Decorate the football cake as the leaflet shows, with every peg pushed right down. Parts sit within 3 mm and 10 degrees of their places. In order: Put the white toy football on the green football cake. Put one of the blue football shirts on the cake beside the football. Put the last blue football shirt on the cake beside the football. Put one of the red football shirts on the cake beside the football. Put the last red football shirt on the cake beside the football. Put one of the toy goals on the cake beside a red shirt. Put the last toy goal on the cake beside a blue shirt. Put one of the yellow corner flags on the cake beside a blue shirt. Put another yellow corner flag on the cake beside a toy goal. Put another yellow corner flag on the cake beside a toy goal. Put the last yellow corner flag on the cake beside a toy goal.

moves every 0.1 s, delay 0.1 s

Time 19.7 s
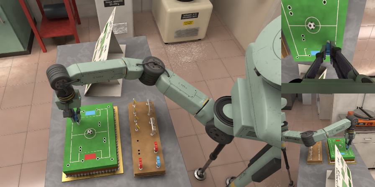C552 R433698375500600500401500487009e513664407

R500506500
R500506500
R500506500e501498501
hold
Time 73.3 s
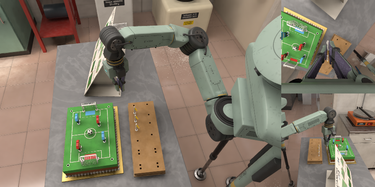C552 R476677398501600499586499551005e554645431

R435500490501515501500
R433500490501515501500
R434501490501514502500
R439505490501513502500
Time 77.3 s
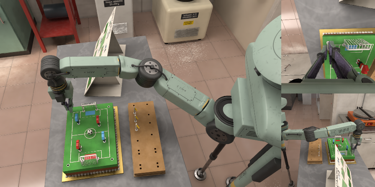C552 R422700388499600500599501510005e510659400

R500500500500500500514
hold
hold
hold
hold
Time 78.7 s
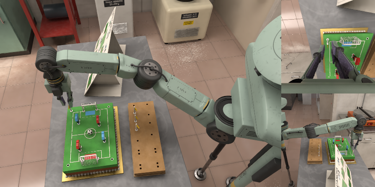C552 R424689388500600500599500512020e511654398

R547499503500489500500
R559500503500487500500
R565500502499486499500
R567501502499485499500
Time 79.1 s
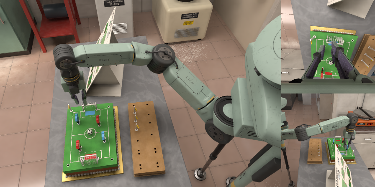C552 R440688389499600501597501525020e525650414

R567501502499485499500
R566500502499485499500
R565500502499485498500e547505527
R563500502500485498500e545508524
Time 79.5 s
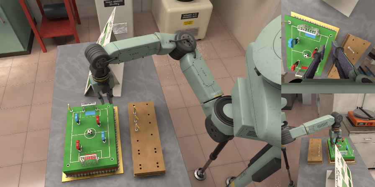C552 R471688390498600500588501547020e552649432

R560501501500486498500
R548505501500489498500
R533511501499492498500
R517519501499495499500
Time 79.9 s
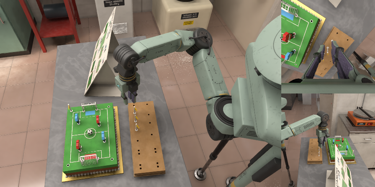C552 R491689390499600501580500561020e565651437

R507523501
R502519501
R501512500
R500505500
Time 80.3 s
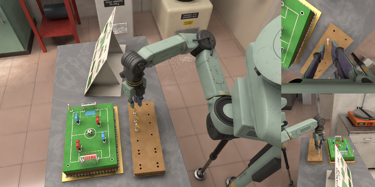C552 R496697390499600500577500564020e569656440

hold
hold
hold
R500508499
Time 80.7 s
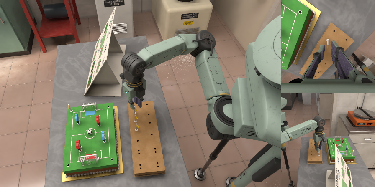C552 R496698390500600500577500564020e569656440

R500516499
R500520499
R500518500500499500496
R500513500
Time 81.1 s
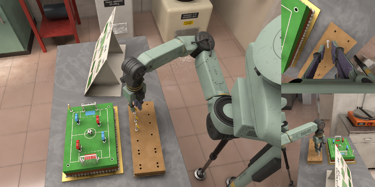C552 R496704390500600500577500564020e569658441

R501508500500500500481
hold
R500501500
hold
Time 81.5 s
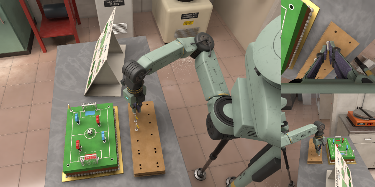C552 R496707390500600500577500564006e569660442

hold
hold
hold
hold
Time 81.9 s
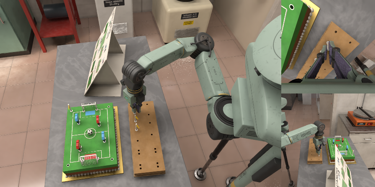C552 R496707390500600500577500564005e569660442

R500499500
R500494500
R499487500
R499473500500499500500
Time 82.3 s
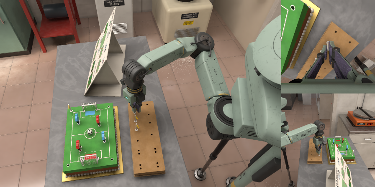C552 R496705390500600500577500564005e569659441

R499463498500496500500
R497466492500489500500e487491493
R494476485500481499500
R491489478500471499500
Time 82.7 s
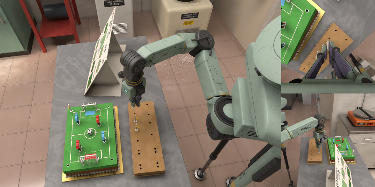C552 R494692387500600500566500575005e564655439

R490496473500465500500
R489500469500461500500
R488501469500460500500
R488501469500461500500e473497487
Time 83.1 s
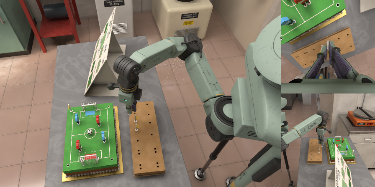C552 R490691377500600500526500597005e554657436

R488501469500461501500e475495485
R489500469500460501500e472501485
R488500470499460500500e470506485
R487499470499460500500e476496483
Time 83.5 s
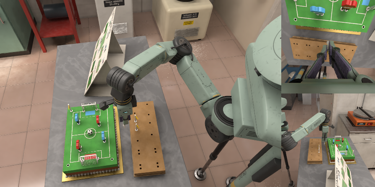C552 R485691363500600500464500593005e539657429

R488500470500460500500e476496481
R488500471500460501500e474503481
R488501471499461500500
R488500470499461500500e477499479
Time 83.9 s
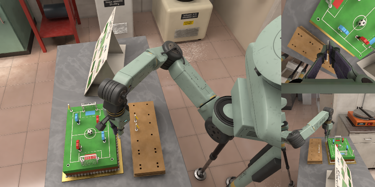C552 R479691351500600500419500559005e528658421

R489500469500460500500e480493477
R489499470500460501500
R488500473500463501500
R490501478500470500500
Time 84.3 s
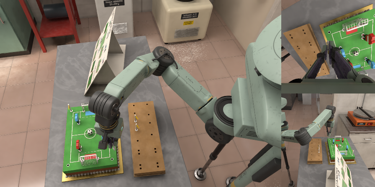C552 R474691339500600500400500508005e519658412

R493500484500479500500
R497500491499489501500
R499501496499495501500
R500504499e501499501
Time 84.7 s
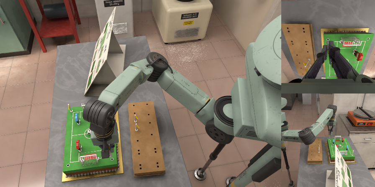C552 R472691334500600500401500488005e515659408

R500506500e503495501
R500505501
hold
R500500500
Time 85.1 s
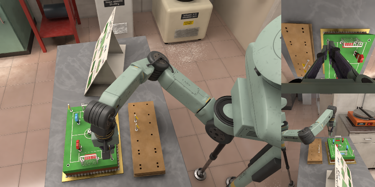C552 R472693334500600500401500487005e516658409

hold
hold
R500502500500501500500
R500504499500503500500
R500506500
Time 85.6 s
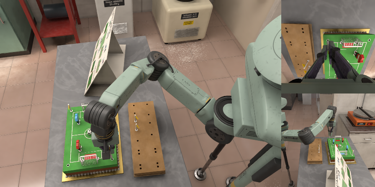C552 R472694334500600500401500489005e516658409

R500506500
R501506500
R501506500
R501506500
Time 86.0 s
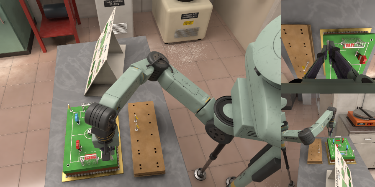C552 R473696334500600500401499490005e516659410

R500506500
R500506500
R500506500
R500506499
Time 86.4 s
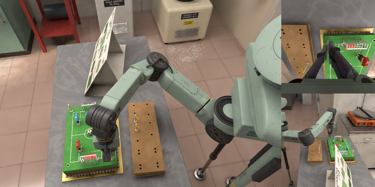C552 R473699334500600500401500490005e516661410

R500506499
R500506499
R500506500
hold
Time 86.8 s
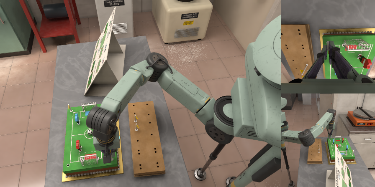C552 R473701334500600500401500490005e516661410

hold
R500500500
hold
hold
hold
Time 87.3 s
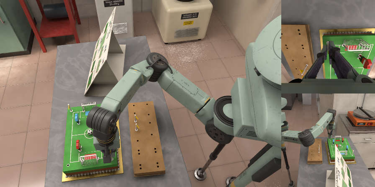C552 R473701334500600500401500490005e516661410

R500500500500500500514
hold
hold
hold
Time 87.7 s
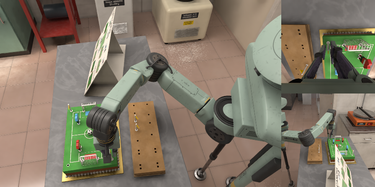C552 R473701334500600500401500490018e516661410

hold
R500496500
R500489500
R500476500
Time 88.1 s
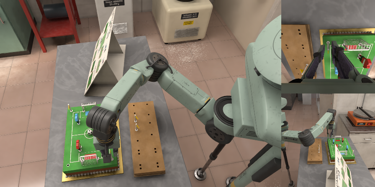C552 R473699334500600500401500490020e516661410

R501466502500499500500
R504471509500497500500
R508486519500493499500
R514496535501487499500e523498526
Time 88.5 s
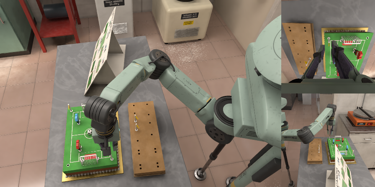C552 R474688336500600500401500487020e517656409

R520498547500483500500e535498536
R526499557500480500500e547498543
R528501562500478500500e553502543
R527501561500478499500e556499537
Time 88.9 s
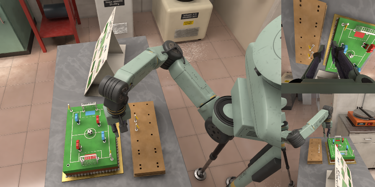C552 R484688359499600499409499459020e537656427

R525501558501479499500e555500531
R521504547501483499500e547499522
R516510535501487499500e534506517
R509518519500493499500e518511511
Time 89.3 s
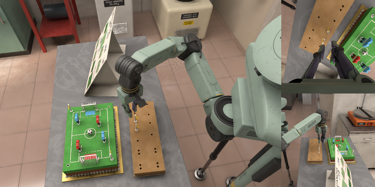C552 R493689378500600500421499439020e553657436

R503524508e511506506
R500521503e509498502
R500513501501500500500e508493500
Re505494499
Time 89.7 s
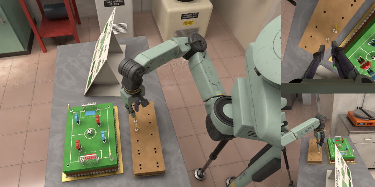C552 R494697381500600500423500436020e560659439

R500502500
hold
R500500500
R500500500
R500507500
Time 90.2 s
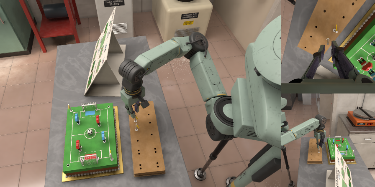C552 R494698381500600500423500436020e561657439

R501515499
R501519499
R501518499500500500496
R500513499
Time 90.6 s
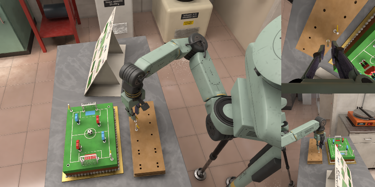C552 R495704381500600500423500436020e561661440

R500508500500500500481
R500504500
hold
hold
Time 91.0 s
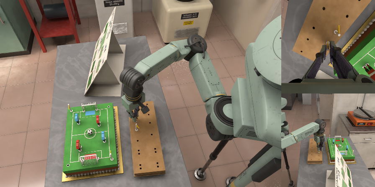C552 R495707381500600500423500436006e561662440

hold
hold
hold
R500495500
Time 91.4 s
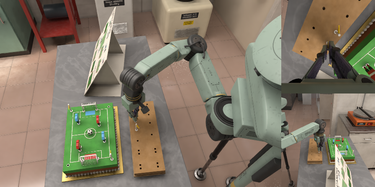C552 R495707381500600500423500436005e561662440

R501488500
R500475500
R498465502500501500500
R489464506500506500500
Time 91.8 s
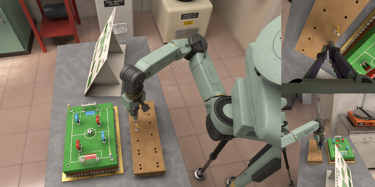C552 R495702381500600500423500436005e561660440

R479473512500512500500
R464487518500519500500
R452497523500524500500
R448501526501526500500
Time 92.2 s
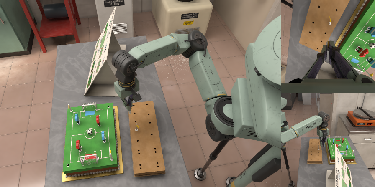C552 R486691385500600500414500449005e557653436

R450501527501526501500
R462501521501520502500e483494489
R474500514501514502500
R487501507501508501500
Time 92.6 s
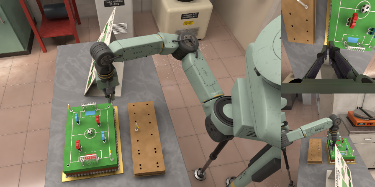C552 R466691396501600500402501482005e546651430

R495501502
R499504501
R500506500
hold
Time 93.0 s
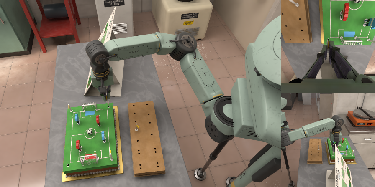C552 R464692397500600500401500487005e546651430

hold
hold
R500501500
R500503500
R500505499
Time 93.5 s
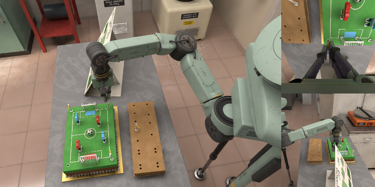C552 R464693397500600500401500487005e546651430

R500505499
R500506500
R500506500
R500506500
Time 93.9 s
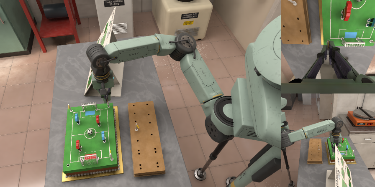C552 R464695397500600500401500487005e546653431

R500506500
R500506500
R500506500
R500505500
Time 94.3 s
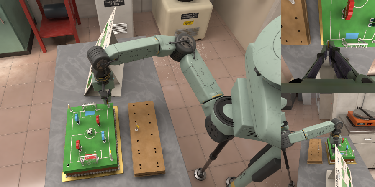C552 R464698397500600500401500487005e546654431

R500506500
R500506500
R500506499
R500505499
